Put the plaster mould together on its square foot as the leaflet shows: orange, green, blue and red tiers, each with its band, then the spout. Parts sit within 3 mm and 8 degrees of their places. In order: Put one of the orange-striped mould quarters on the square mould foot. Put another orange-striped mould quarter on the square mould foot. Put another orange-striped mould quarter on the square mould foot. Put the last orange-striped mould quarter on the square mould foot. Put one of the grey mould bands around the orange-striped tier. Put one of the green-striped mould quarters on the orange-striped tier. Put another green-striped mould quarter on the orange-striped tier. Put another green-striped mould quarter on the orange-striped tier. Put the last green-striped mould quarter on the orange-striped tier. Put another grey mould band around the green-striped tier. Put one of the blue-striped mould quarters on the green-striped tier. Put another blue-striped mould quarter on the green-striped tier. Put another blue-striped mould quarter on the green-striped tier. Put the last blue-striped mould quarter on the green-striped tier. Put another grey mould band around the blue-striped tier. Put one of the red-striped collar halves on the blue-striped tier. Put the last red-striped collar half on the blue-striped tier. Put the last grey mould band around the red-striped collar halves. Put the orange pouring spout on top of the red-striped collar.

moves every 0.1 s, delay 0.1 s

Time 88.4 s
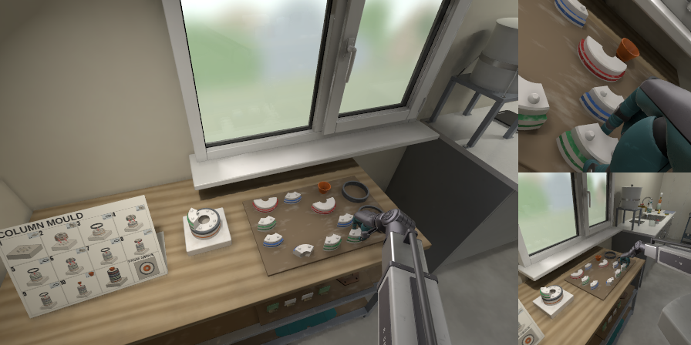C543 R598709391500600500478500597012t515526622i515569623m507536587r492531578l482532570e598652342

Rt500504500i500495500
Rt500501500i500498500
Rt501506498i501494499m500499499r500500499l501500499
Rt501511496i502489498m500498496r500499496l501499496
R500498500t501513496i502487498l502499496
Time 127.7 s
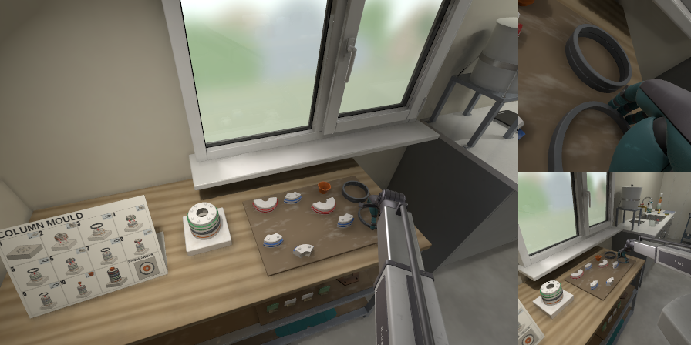C543 R621714418506600496524503597093t515480618i521608616m504610619r488608618l472603597e606657369

R501477500t499510502m500495502r500501500
R501485500t498507501i499492503m500495502r500495502
Rt498505501i499493503m500496501
Rt498503500i499494502m500497501r501500500
Rr501498501
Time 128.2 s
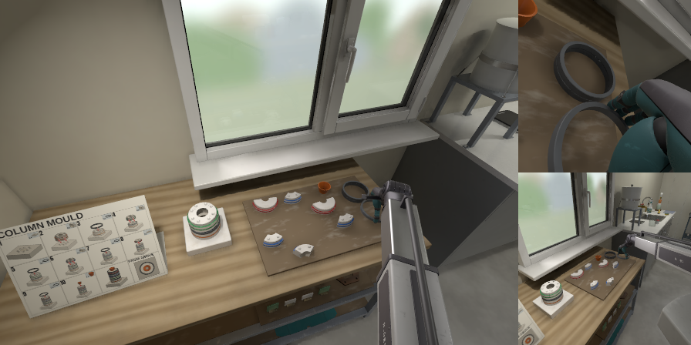C543 R621704418506600496524503597093t516481618i521608617m504610621r487606619l472599600e606649369

R499499500t498503500i500495501
R488495499501497500500t498502500r500501500
R474490497501494499500t499501500r500501500
R462487495500492499500r500499500
R454486495500492500500m500498501r500498501
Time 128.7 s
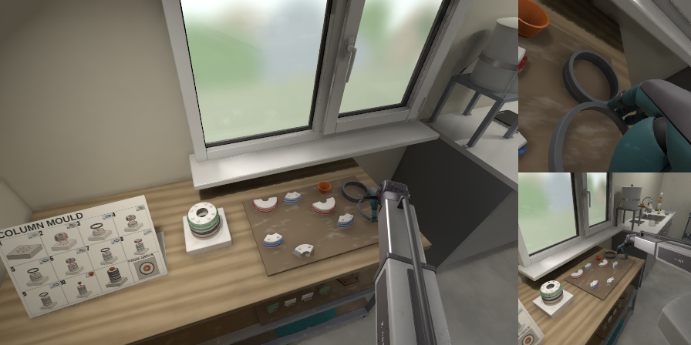C543 R615702417507600497520502598093t515481618i521608617m504610621r488607619l472599600e601647367

R451486495500492500500i500496502
R451487495500493500500
R451488495500493500500m500497500
R451488495500494500500t499501500
R451489495500494500500
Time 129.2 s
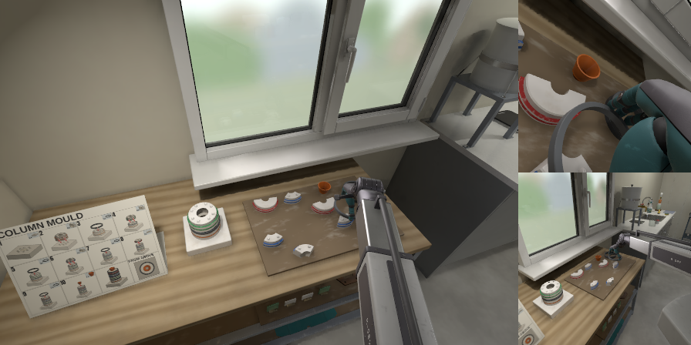C543 R585694414509600499504501600093t516481618i522608617m504610621r488607619l472599600e576640362

R451490494500494500500
R451490494500494501500
R450490495500494501500
R450490495500495500500
R450491495500495500500
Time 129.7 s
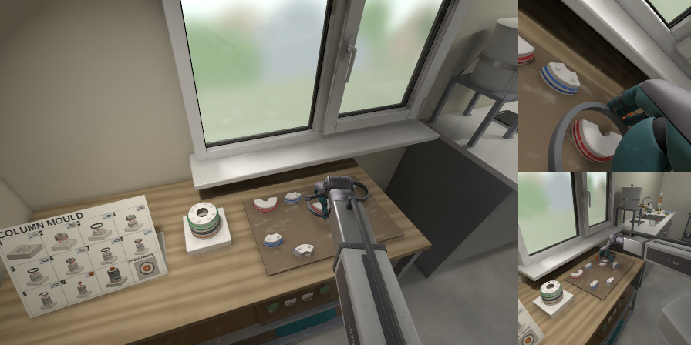C543 R560689411510600500494501600093t516481617i522608617m504610621r488607619l472599600e559636359

R451491495500495501500
R451491495500495501500
R450492495501494500500
R450492495501494500500
R451492495500495501500
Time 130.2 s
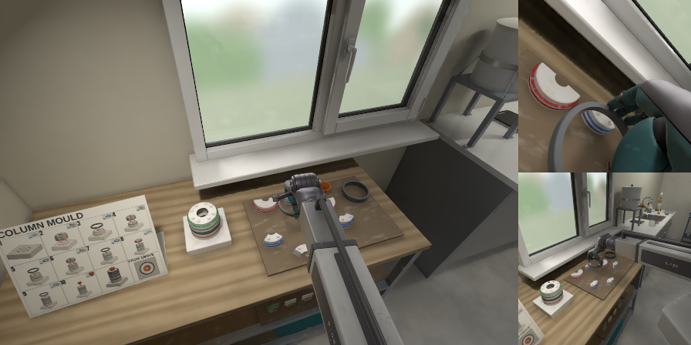C543 R528684408511599502483500599093t516481617i522608617m504610621r488607619l472599600e533631355

R450493495500495501500
R451494495500495500500
R450494494500494500500
R450494495500494501500
R450495495500494501500
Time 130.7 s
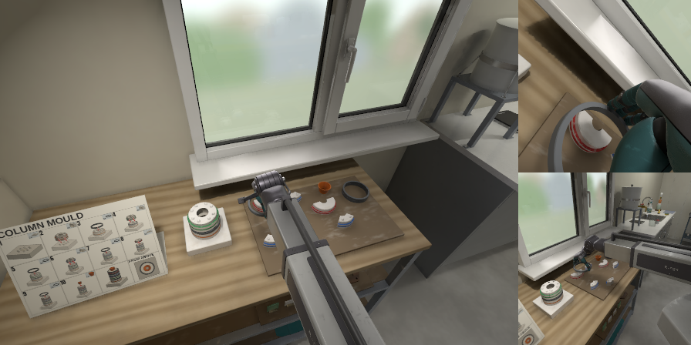C543 R503680405511599503474500597093t516481617i522608617m504610621r488607619l472599600e516629354

R451496495500494500500
R451497495501494500500
R450498495501493501500
R449500495500493501500
R450502495500492500500
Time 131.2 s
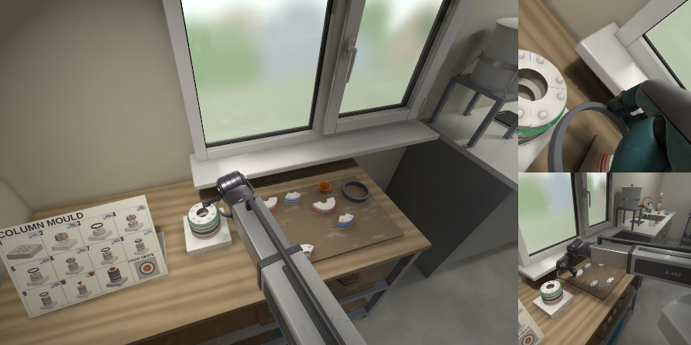C543 R474678402511599505463499593093t516481617i522608617m504610621r488607619l472599600e494627352

R452504495501491500500
R460506496501492500500
R471506497500493501500
R485504499500496501500
R497501500
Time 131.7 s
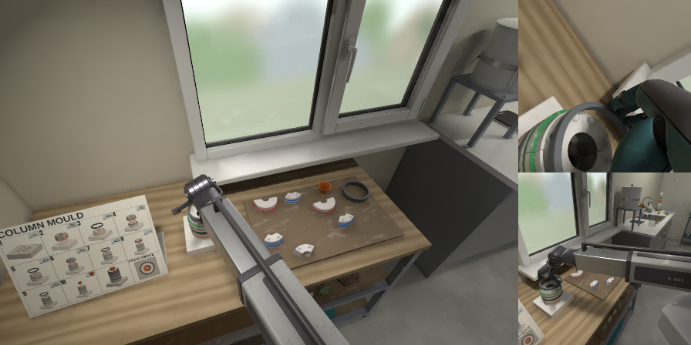C543 R450681400511599508449499586093t516481617i522608617m504610621r488607619l472599600e476630353

hold
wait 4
R502499501
hold
hold
R501506501
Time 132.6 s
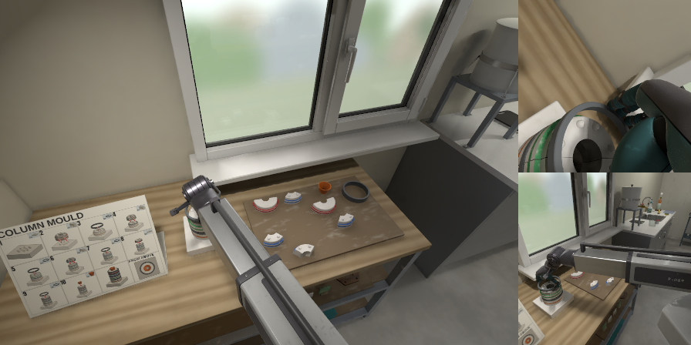C543 R449681400511599508449499586093t516481617i522608617m504610621r488607619l472599600e475630352

R502512501
R502512501
R501509500
R501507500
R501506500
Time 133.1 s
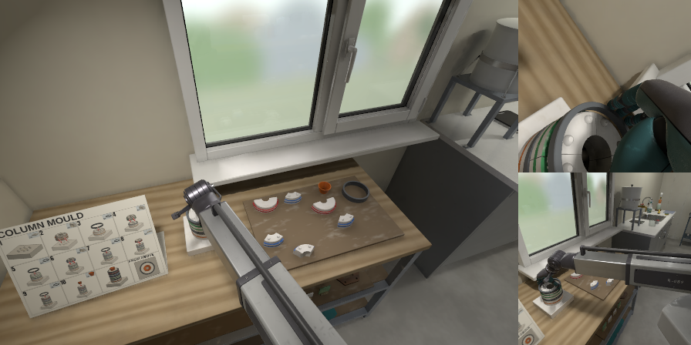C543 R449686400511599508449499586093t516481617i522608617m504610621r488607619l472599600e475634353

R501506501
R501506501t497501500i499497501m500498500r500501500
Rt499500500i500499500m500499500r500499500
Rt501500500i500501500m500501500r500501500
R502501501t501499500m500501500l500501500
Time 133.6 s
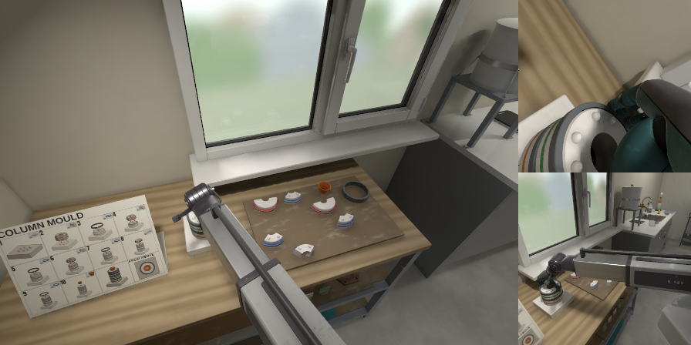C543 R449689400511599508449498586093t515480617i521608617m504610621r487607619l472599600e475637353

Rt500499499i500501499m500501499r500502499
Rt498499499i500501499m500501499l500502499
Rt501496498i500504498m500503498r500503498l500503498
Rt498493496i500507494m500507495r500511494l501504497
Rt499492494i500510493m500510493r500512492l500513490
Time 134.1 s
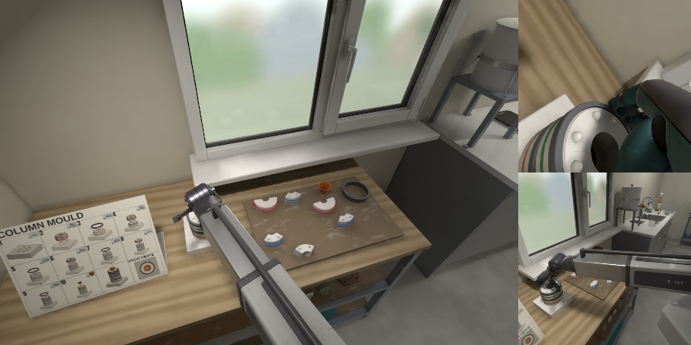C543 R449690400511599508449499586093t516476616i522612615m504613619r487610618l472601599e475637353

Rt499495495i500511492m500508494r500511492
Rt501500498i500504496
Rt501502501r500502497l499505495
R501498500t500502502l499504496
R501489500
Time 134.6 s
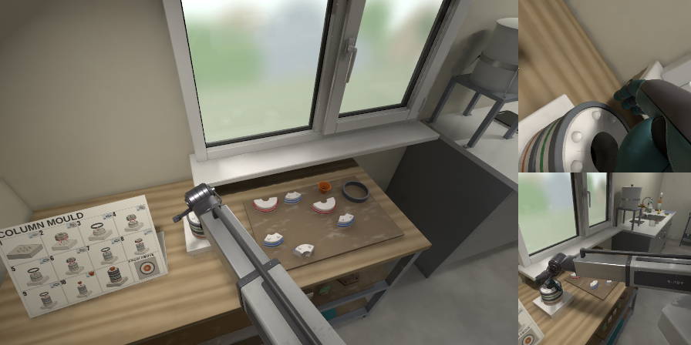C543 R449689400511599508449499586093t515472612i522621608m504622612r487622609l471615587e475637353

R501480500
R501478501
R501481501
R502489501
hold
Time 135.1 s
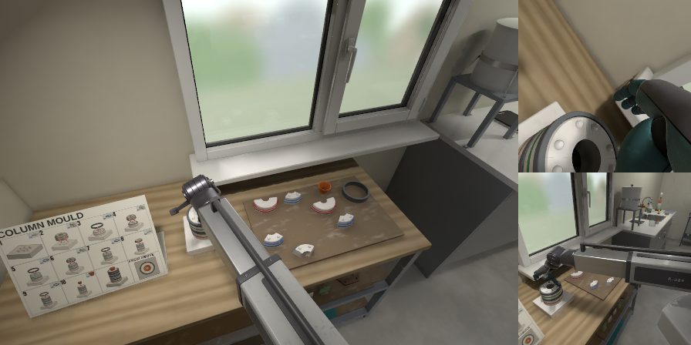C543 R449680400511599508449499586093t515472613i522621608m504622612r487622608l470617586e475630353

hold
R501500500
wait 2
Rt500500501i499499501m500499500
Rt501503504i498496504m500484505r500493504l500499501
Rt501509508i496490508m500455506r499468509l500486511
Rt500515508i495486509m501432490r501427494l504449516
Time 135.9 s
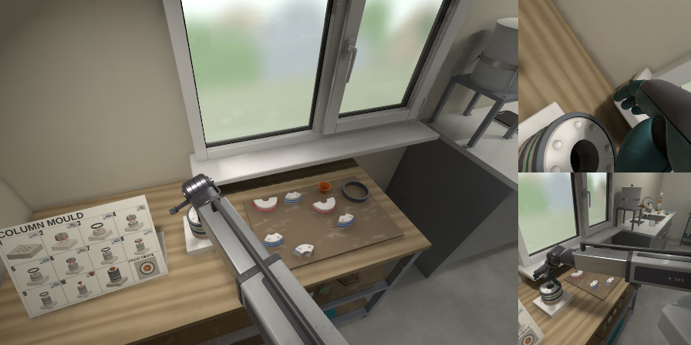C543 R449680400511599508449499586093t515473614i521619609m504618613r487621609l470616586e476629352

Rt502513505i496487507m503434472r503424474l509426496
Rt499509502m503459470r505447466l510435474
Rt499504500r503479476l508465470
Rt499502500m500495493r501494490l503491484
Rr501497492l502498494
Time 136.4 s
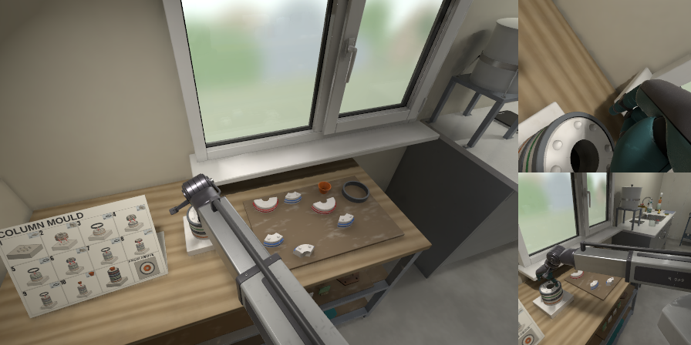C543 R449680400511599508449499586066t515490622i516604618m506538588r491534585l481534575e476629352

R507495500500501500500t500503500i500497501m500499499l501499497
R516486498500503501500t500507500i500494502
R528485496499505502500t500509500i500491503
R541491494498506502500t500511500i500490503
R547500493498506502500t500511500i500490502
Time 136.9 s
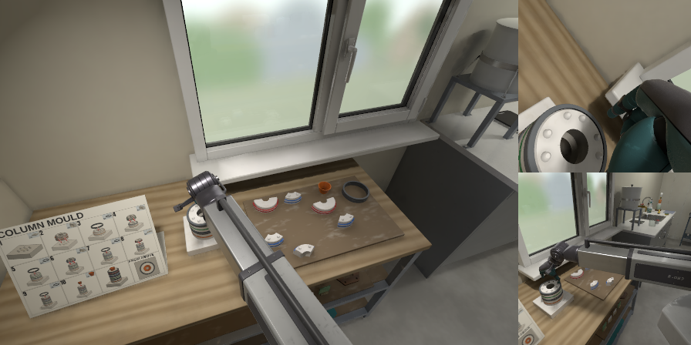C543 R455676398509599507453498588055t515497622i516598620m506536587r491532579l482533571e481625351

R548508492498505502500t500511500i499490502
R547514492499505502500t500510500i499489501
R546518493499505502500t500507500i500490501
R545521493499505501500t500506500i500494500
R545522493499504501500t500504500i500496500
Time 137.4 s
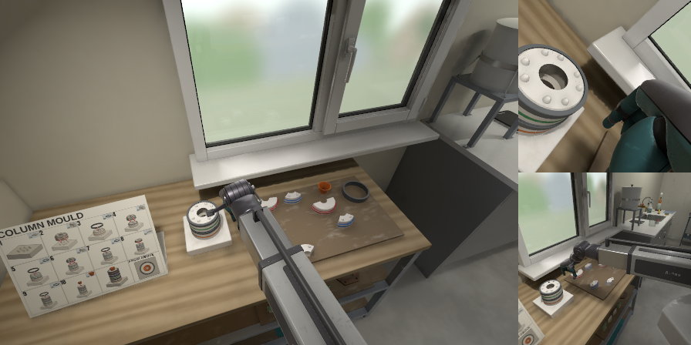C543 R483682393505600504463499593031t515513622i515580623m506536587r492532579l482533571e507632343

R543523493499504501500t500505500i499500500
R543524493499505501500t500505500
R542525493499505502500t500501500i500499500
R542526494498506502500t500501500i500501500
R537524495498506501500t500501500i500501500
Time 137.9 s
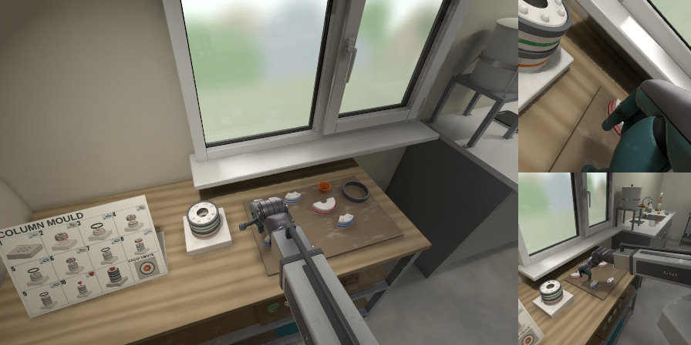C543 R504694390502600502470499595024t515519622i515579623m506536587r492532579l482533571e522640339

R528519495499505501500i500501500
R518512497500503501500
R508505499
hold
Ri500501500
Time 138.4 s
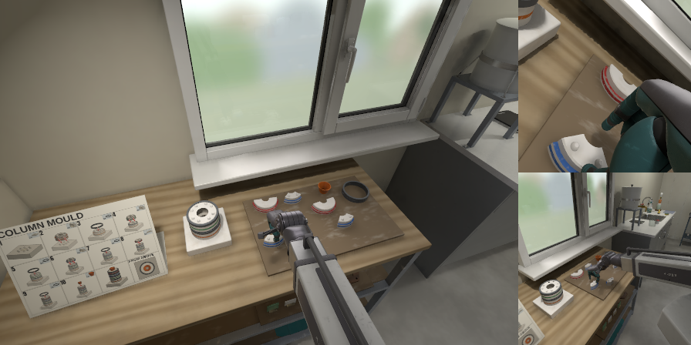C543 R517703387500600500477500597023t515520622i515579623m506536587r492532579l482533571e532647337

hold
R501501501t500503499i500502500m500500499l501500499
R501508499t500508498i500497500m500499497r500499496l501499497
R501516498t499500500i500502500m501500500r500500499l501500500
R501516499i499500500m500500501l500500501
R501513500t500496501i499500500
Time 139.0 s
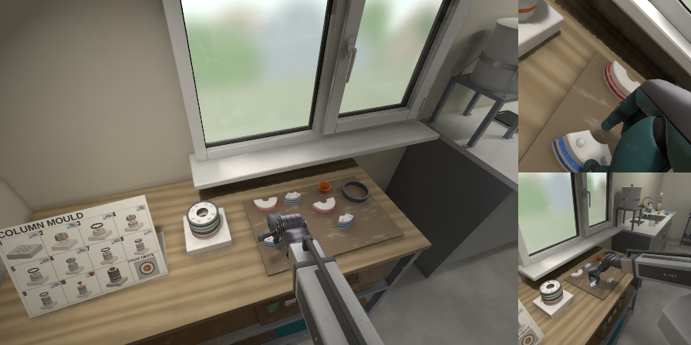C543 R517707387500600500477500597018t515524621i515579623m506536585r492531577l482532569e532650337

R501507500i500499500
hold
hold
Rt500503500
Rt500505500
Ri500505500
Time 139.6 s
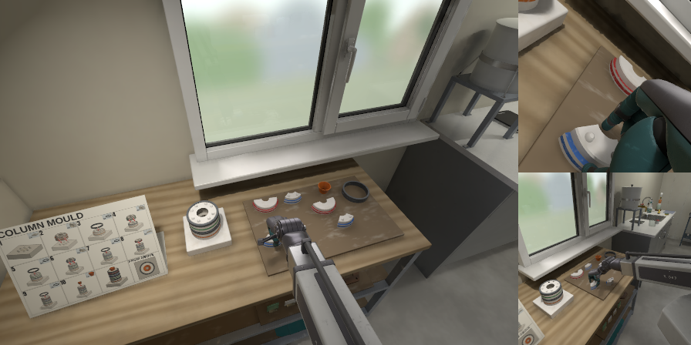C543 R517711387500600500477500597022t515521622i515580623m506536587r492532578l482532570e532653336

Rt500504500
Rt500504500
Rt500504500
Rt500504500
Rt500504500
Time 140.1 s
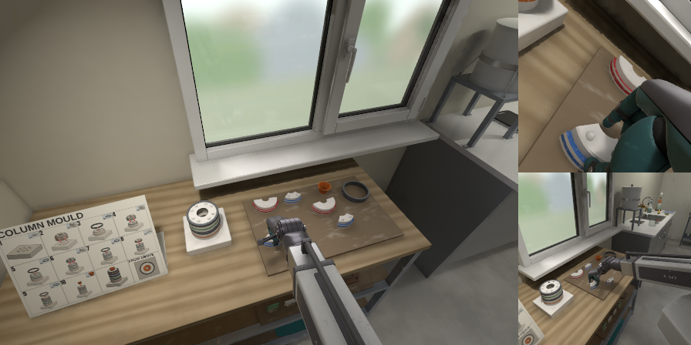C543 R517711387500600500477500597018t515527622i515584623m506536587r492532578l482532570e532653336

Rt500504500
Rt500504500
Rt500504500
Rt500504500
Rt500505499
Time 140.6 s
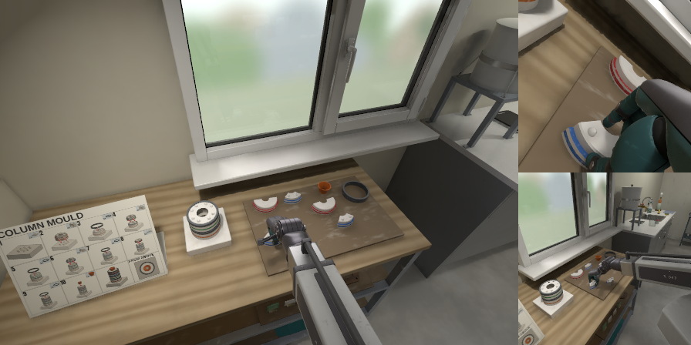C543 R517711387500600500477500597013t515532623i515584623m506536587r492532578l482532570e532653336

hold
Rt500502498i500496500m500500499
Rt500505497i500491500m500499496r500499496l501500498
Rt501509496i501488500m500498496l502499496
Rt501509497i501490500m500498496r500499496
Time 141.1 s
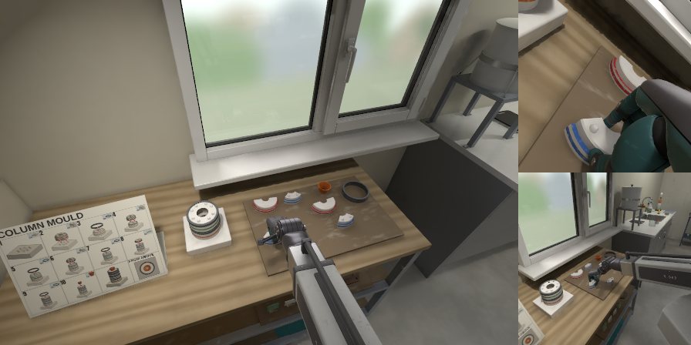C543 R517711387500600500477500597007t516537621i515580623m506536586r492532577l482532570e532653336

Rt501510497i501491500m501498496r500499496l502499496
Rm501498496r500499496l501499496
R501498501m500499496r500499496l501499496
R501497501m500499496r500499496l501500496
R501490500m500499496r500499496l501500497
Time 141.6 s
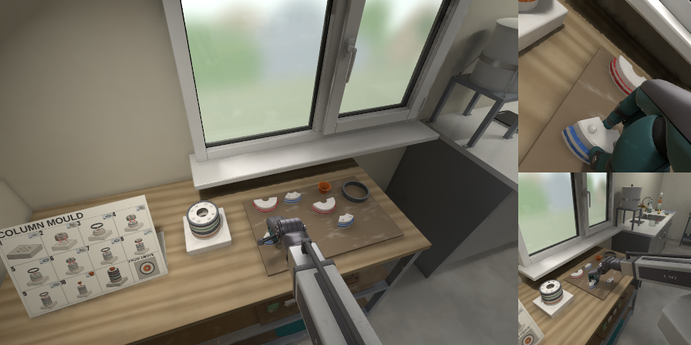C543 R516710387500600500477500597002t515538621i516578623m507533579r492530572l483530563e532653337

R502480500m500499496r500499496l501500497
R502474500500501500500m500499496r500499496
R501475500
R501482501m500500497r500500496l500501499
R501492501
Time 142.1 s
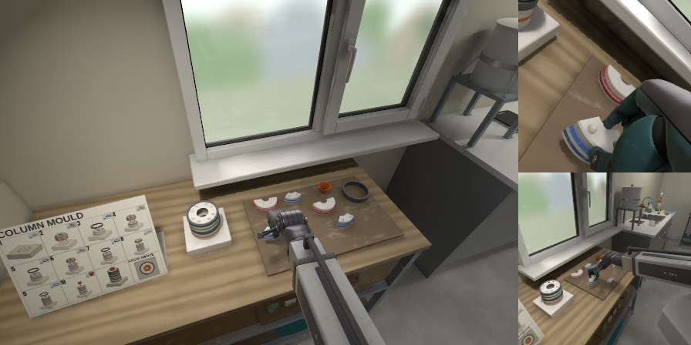C543 R517700387500600500478500598002t515539621i516578623m507532573r492528567l484530558e532645336

hold
Ri500490499m500501498r499500498
hold
hold
hold
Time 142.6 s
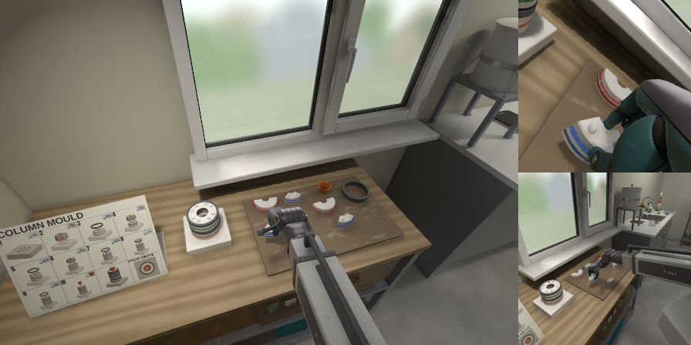C543 R517698387500600500478500598002t515538621i515577623m507533570r492529565l483531557e532643336

R501500500
hold
hold
R492487500
R482475501499500500500
R472469501
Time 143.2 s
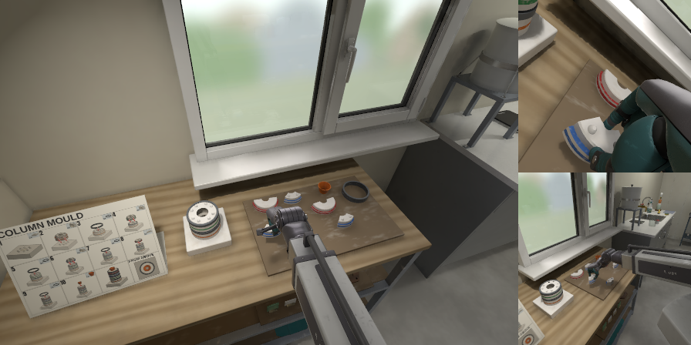C543 R515696387500600500478500598002t515538621i515577623m507533570r492529565l483531557e530641336

R465467502499499500500
R460470502
R457473502499500500500
R454476502
R453480502
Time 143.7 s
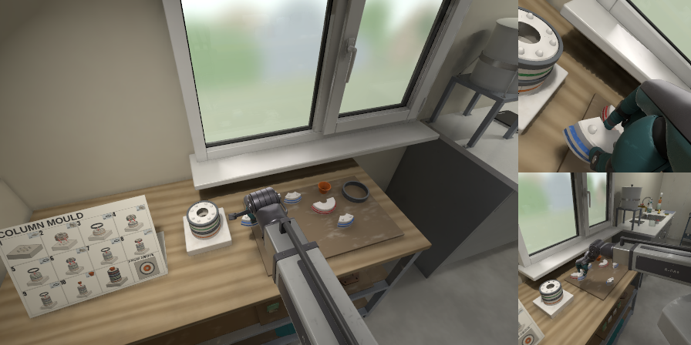C543 R494679387501600498477502597002t515538621i515577623m507533570r492529565l483531557e513628338

R452484502
R451487502499500500500
R450493502
R452499502499499500500
R462506501
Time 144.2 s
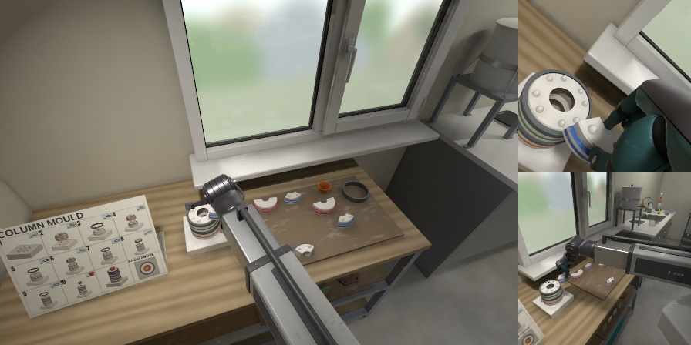C543 R464672388502600497478503597002t515538621i515577623m507533570r492529565l483531557e484621342

R474510501
R488507501499500501500
hold
R502500500
hold
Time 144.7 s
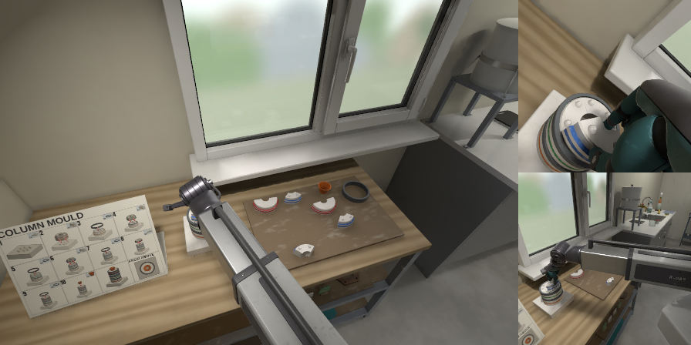C543 R454675388502600496477505597002t515538621i515577623m507533570r492529565l483531557e478623343

R501500501
R501504501
R502509502
R502509502
R501506501
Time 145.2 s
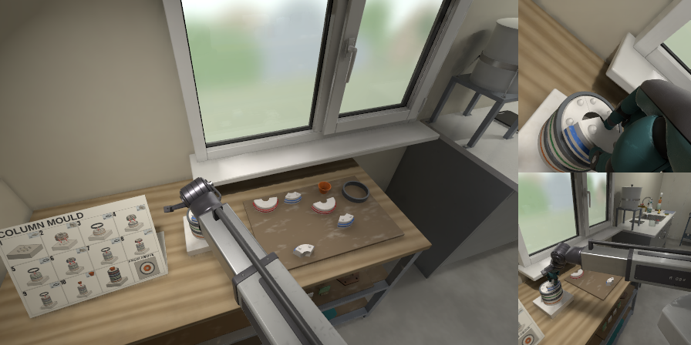C543 R454678388502600495477505597002t515538621i515577623m507533570r492529565l483531557e478626344

R501504500
R501504500t501508497i500494500l501500500
Rt500503499i500498500r500500499l501500500
Rt500499500i501500500r500500501l500500501
Ri501500500r500500501l500500501
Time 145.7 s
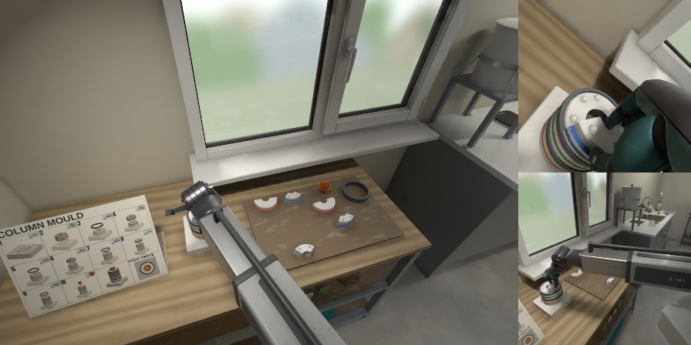C543 R454680388502600496477505597003t515537621i515578623m507533570r492528565l483531557e478627344

Rt500499500i500501500r499500500
Rt501499500r500500499
Rt501497500i500503500
Rt500490501i500506500m500500505r500500503l500500502
Rt500484501i500507500m500501510r500501505l501499506
Rt500483501i500504500m500502511r500501505l500501507
Ri500501500m500503510l500501505
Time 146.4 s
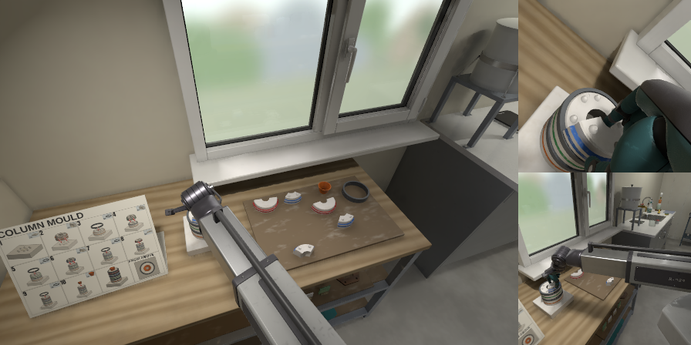C543 R454680388502600496477505597020t515525622i515586623m507533577r492529569l483530561e478627344

Ri500498500m499502507r500501503l500501503
Ri500497500r500501503l500502504
Ri500497500m500501503r499501503l500502504
Ri500498500r499501503l500501502
Ri500498500r499501503l500500502
Ri500497500
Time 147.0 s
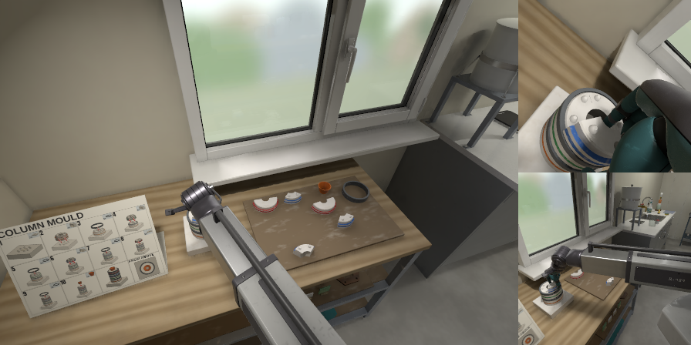C543 R454680388502600496477505597029t515516622i516582623m507536587r491531576l482532567e478627344

R502497501t500499499i500496500r500500502l500500503
R502486501t500502499i500494500
R504476501
R520476503501499499500
R538483506501498498500t499502500
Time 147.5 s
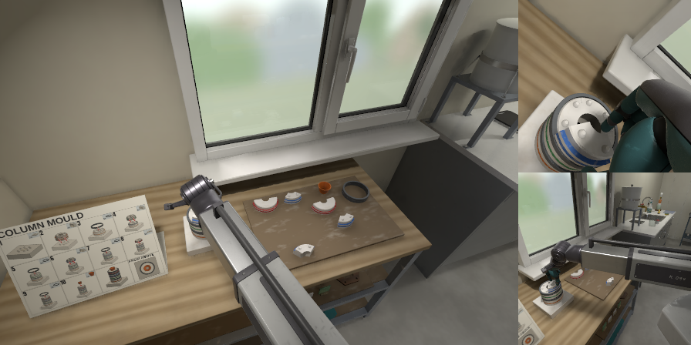C543 R455673389502600496477504597024t516517622i516576623m507536587r491531578l482532570e478623344

R548491508501497498500i499499500
R552498509
R553503509501499499500t500501500i500497500r500500499
R552506508501498498500t501511498i501487499m500499497r500499497l501500498
R552508508t500501500i500501500m499500500r500500499l501500501
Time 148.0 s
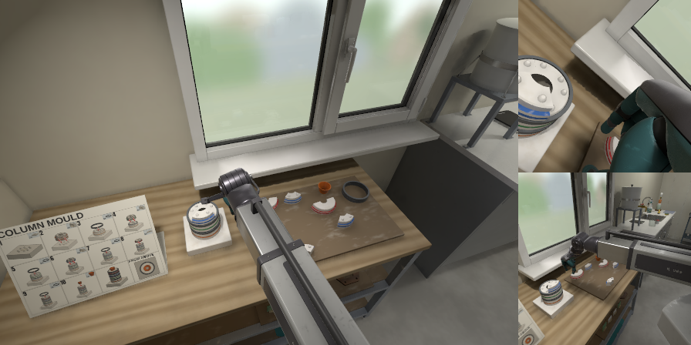C543 R485671393506600499473503596018t515521621i515571623m507536586r491531578l482532569e504620345

R551509508501499498500i500504500
R551510509501499498500
R551511509501499498500
R550512508
R551513508500499499500
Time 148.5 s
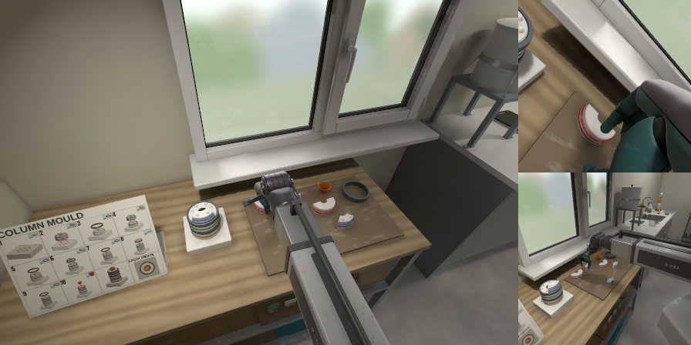C543 R510676398508600500471502596020t515520622i516575623m506536587r491531578l482532570e522624347

R551514508501498498500
R550514508
R549514508500499499500
R550515508501499499500
R550516508501499498500
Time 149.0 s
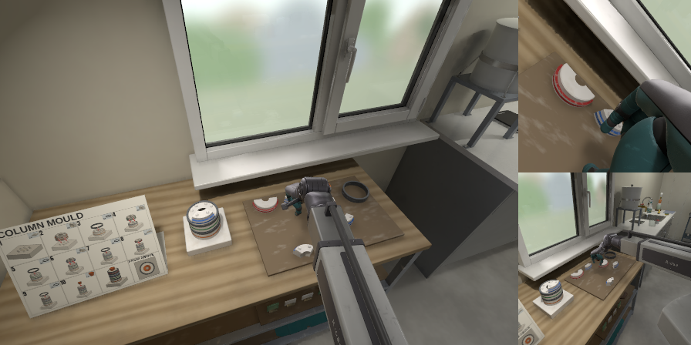C543 R538684402510600501468502595021t515520622i516575623m506536587r491531578l482532570e545631350

R549516508501499498500
R549516508501499498500
R549516508501499498500
R550516508501499499500
R549517508501498499500
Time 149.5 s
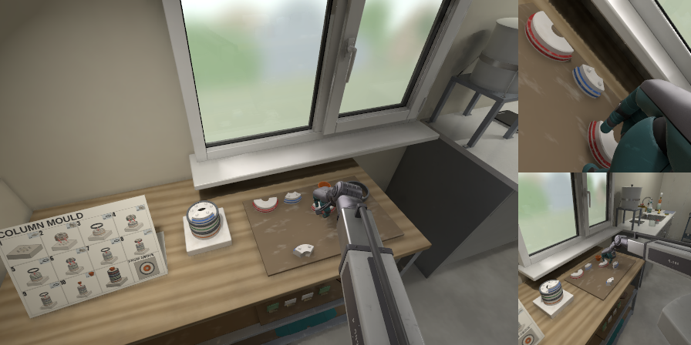C543 R565693406513599504466501594021t515520622i516575623m506536587r491531578l482532570e567639354

R549518508501498498500
R547517507501499498500
R539514506501499498500
R529510504501499498500
R515505502
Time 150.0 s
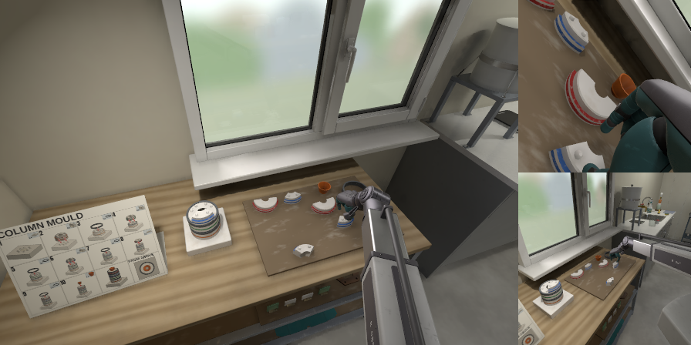C543 R589702410515599506463500593021t515520622i516575623m506536587r491531578l482532570e587647359

hold
R501500500
hold
R501502500
R500509498
R500516497500499500500
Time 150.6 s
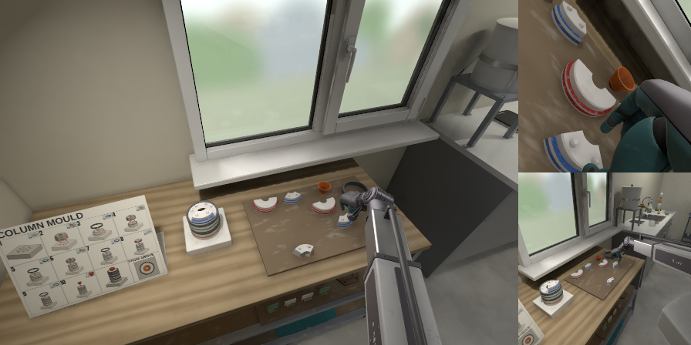C543 R592703411516599506463500593021t515520622i516575623m506536587r491531578l482532570e590649359

R501517498
R502513500
R501507500
hold
hold
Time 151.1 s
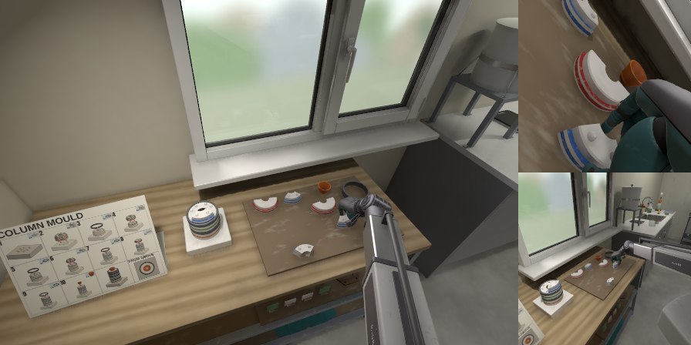C543 R592711410516599506462500593021t515520622i516575623m506536587r491531578l482532570e591655359

R501500500t500503500i499499500
Rt500505500i499497500
hold
Rt500504500i500496500
Rt500503500i500497500
Rt500503500i500497500
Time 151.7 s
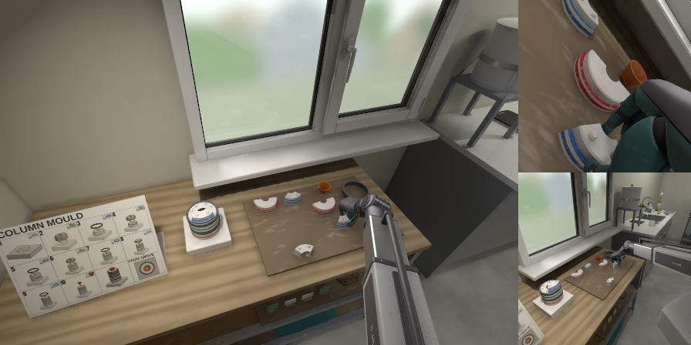C543 R591711410516599506462500593014t515525622i515572623m506536587r491531578l482532570e591655359

Rt500503500i500497500
Rt500499500i500496500
Rt501500500i500499500
Rt501505499i501496500m501500499l500501500
R501499500t501510498i501493499m501498496r500499496l501499497
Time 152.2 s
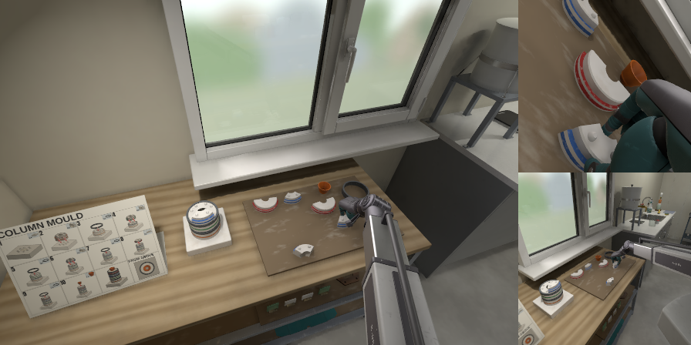C543 R591711410516599506462500593012t515526622i515569623m506536587r491531578l482532570e591655359

R501497500t500506499i500496500l501499496
R501490500t500506499i500495499m500498496r500499496
R501480500m500498496r500499496l501500497
R500474500i501494499m500499496r500499496l501500497
R501475500t500508498i501493499m500499496r500499496l501500497
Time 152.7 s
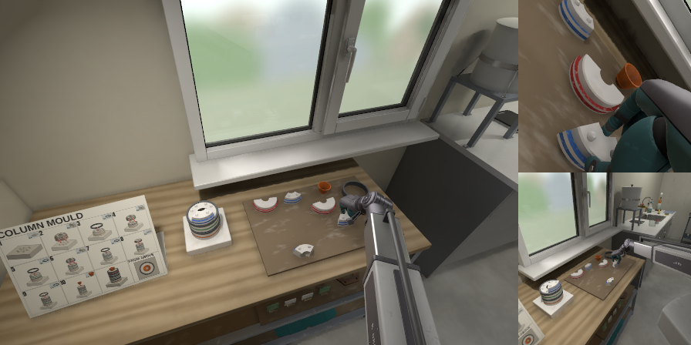C543 R591704410516599506462500593008t515528622i515567623m507533581r491530573l483531565e590648358

R501482500t501510497i501493499m500499496r500499496l501500497
Rt501511497i501492499m500499496r500499496l501500497
Rt501512496i501490498m500499496r500499496l501500497
R501500500t501512496i501488498m500499496r500499496l501500497
Ri502488498m500500496r500500496l501500497
